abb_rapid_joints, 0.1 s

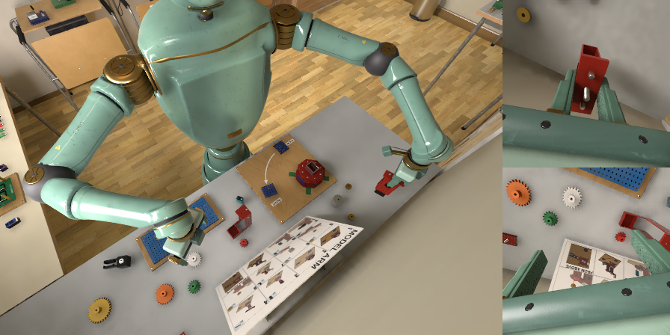R joints 85 56 -83 107 120 -110 46, 452 -279 232, 0 0 -100, -64 77 0, 110. L joints 89 43 -102 57 121 -89 64, 573 398 159, 0 0 -100, -41 91 0, 27. Torso joints 390. Base. Camera 666 -204 913, -44 23 -87, 48 88 -1
T_ROB_R: MoveAbsJ [85.3,56.0,-83.4,107.3,119.8,-109.7,46.4], vmax, fine, tool0;
T_ROB_R: g_MoveTo 110.0;
T_ROB_L: MoveAbsJ [89.4,43.3,-102.1,57.2,121.3,-88.8,63.8], vmax, fine, tool0;
T_ROB_L: g_MoveTo 27.2;
Set_torso [389.7];
Set_base [0.0,0.0,0.0];

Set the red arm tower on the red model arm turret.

T_ROB_L: MoveAbsJ [89.7,43.3,-102.0,57.3,121.6,-89.3,64.1], vmax, fine, tool0;
T_ROB_L: g_MoveTo 17.3;
